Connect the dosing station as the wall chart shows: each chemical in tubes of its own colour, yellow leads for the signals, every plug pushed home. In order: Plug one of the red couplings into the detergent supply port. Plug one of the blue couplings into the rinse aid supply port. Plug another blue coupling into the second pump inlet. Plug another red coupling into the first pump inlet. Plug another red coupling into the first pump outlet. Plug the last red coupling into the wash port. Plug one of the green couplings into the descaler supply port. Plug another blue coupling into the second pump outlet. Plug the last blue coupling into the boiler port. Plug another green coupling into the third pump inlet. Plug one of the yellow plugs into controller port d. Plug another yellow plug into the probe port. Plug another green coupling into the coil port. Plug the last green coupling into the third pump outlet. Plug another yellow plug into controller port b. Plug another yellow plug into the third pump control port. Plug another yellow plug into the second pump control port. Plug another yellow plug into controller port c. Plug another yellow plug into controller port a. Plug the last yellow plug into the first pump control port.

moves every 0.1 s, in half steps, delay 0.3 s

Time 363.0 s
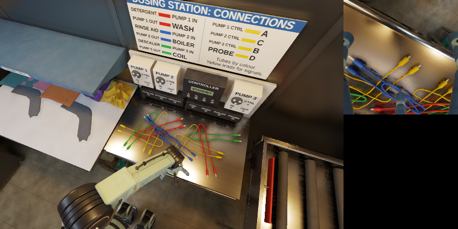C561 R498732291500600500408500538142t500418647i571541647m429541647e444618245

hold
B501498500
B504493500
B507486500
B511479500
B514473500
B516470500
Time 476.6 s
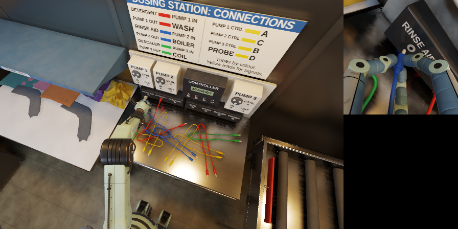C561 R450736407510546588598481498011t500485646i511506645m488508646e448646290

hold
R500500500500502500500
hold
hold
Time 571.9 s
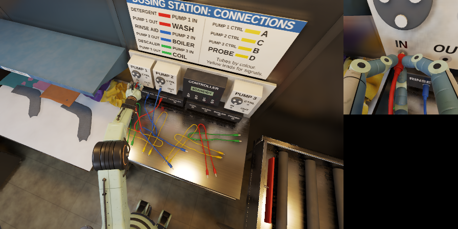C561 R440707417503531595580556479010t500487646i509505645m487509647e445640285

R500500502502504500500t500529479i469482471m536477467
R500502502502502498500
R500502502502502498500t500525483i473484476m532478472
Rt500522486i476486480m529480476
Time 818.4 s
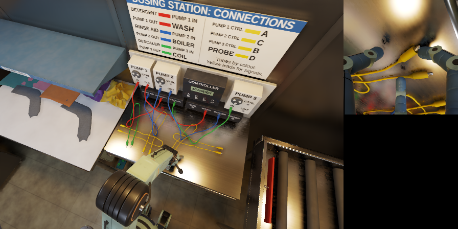C561 R497748308507598516401509491060t500462647i533519647m467519647e468616253

hold
hold
R498492500498498500500
R498484500
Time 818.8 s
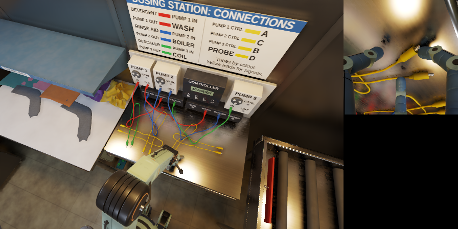C561 R497748308507598516401509491060t500462647i533519647m467519647e468616253

R500482502492496503500
R500486502483492507500
R500490502477490508500
R500490502475490510500
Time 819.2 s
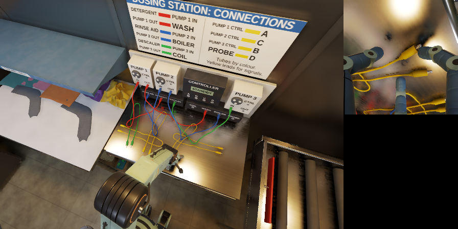C561 R497746308507599514401508490060t500462647i533519647m467519647e467615252

R502492502473492510500
R502494502473492508500
R500496502471490508500
R500498500471490510500
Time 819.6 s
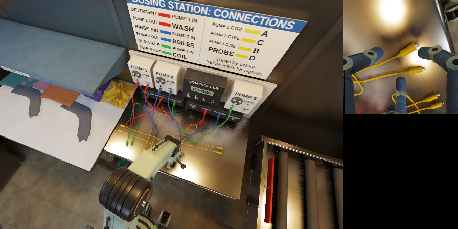C561 R497743308500600498402500482060t500462647i533519647m467519647e469617255

R500500500471492510500
R502502500471492508500
R500502500471492508500
R500504500471492508500
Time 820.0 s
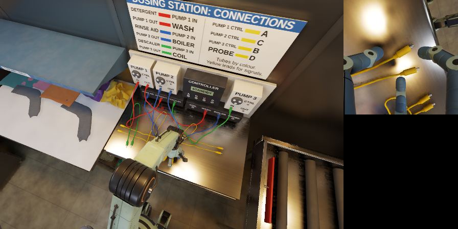C561 R497742307494597476403489477060t500462647i533519647m467519647e471622263

R502506500471494506500
R502506500471494506500
R500506498471494506500
R500508498473496506500
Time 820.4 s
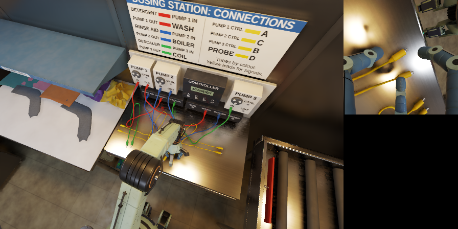C561 R497743307491589455406478475060t500462647i533519647m467519647e474631272

R500508498476496504500
R500506498480496504500
R500504500486498503500
R500504500490500501500
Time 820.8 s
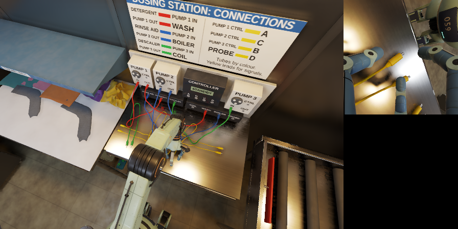C561 R497744306489578438408469477060t500462647i533519647m467519647e476641280

hold
hold
hold
R500502498t500512500i490494500m511494500
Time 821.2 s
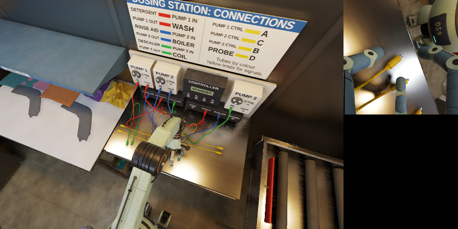C561 R497744305489571430409465479060t500462647i533519647m467519647e477647285

R500506498500504500500
R498508500500506500500t500512500i489494500m511493500
R498510500500508502500t500503499i498499499m502498499
R498512498500510502500t500506498i493496497m507496497
R498512498500510500500t500505500i496498500m505497500
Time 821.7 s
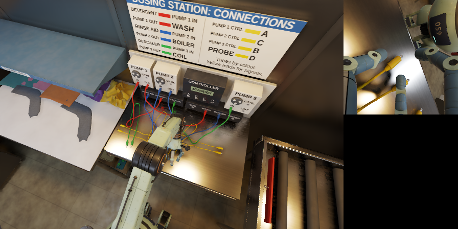C561 R497745305488571430408465480044t500471647i527515647m474515647e478648285

R498510498500508500500t500503501i497499501m503498501
R498508498500506500500t500502501i498499501m502499501
R500506498500506500500t500503499i496498499m504498498
R500506500t500510496i488493495m512493494
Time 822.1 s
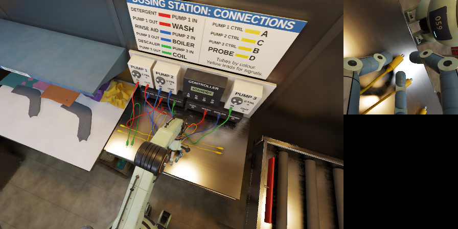C561 R496747305483570431407465486028t500478646i520511645m481511645e479650285

R500504500t500500501i499500500m500500501
Rt500497501m497502502
Rt500495502i505503503m494504503
Rt500496501m497502501
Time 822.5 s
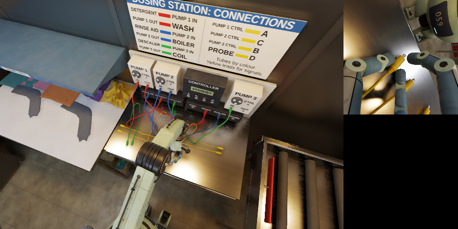C561 R496749305480570432407465490018t500483645i515509645m486508645e480651285

Rt500496501
Rt500502501i496497500m504497500
R502502500t500503501
R502504500i495497500m504497500
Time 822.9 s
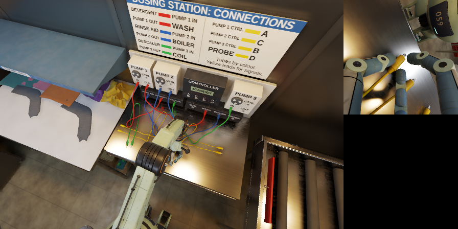C561 R496749305480570432407465490022t500482646i517510647m483510646e480651285

R502506500t500504500i496498500m504498500
Rt500502499i496498498m504497498
R500506500t500504498i493496495m508494495
R498506498
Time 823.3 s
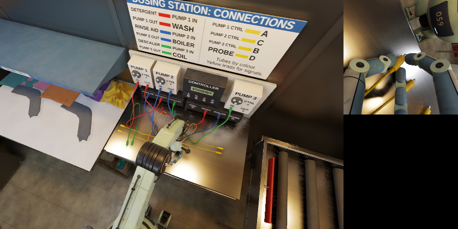C561 R496749305480570432407465490014t500485646i513508647m486508647e480651285

Rt500504498i495497497m507493495
R498504500t500504499
Rm506492496
hold
